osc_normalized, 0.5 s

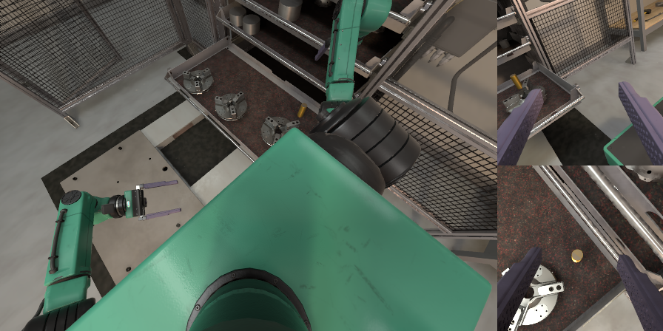R 320 -708 409, 37 -35 -86, -68 -73 0, 80. L 322 63 317, -50 -85 -18, -82 53 -20, 80. Camera 72 -37 864, 28 -25 -93, -69 -72 -1

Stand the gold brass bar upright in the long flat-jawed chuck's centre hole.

[0.000, -0.004, -0.311, 0.000, 0.000, 0.000, -1.00, -0.001, -0.003, -0.309, 0.000, 0.000, 0.000, -1.00]
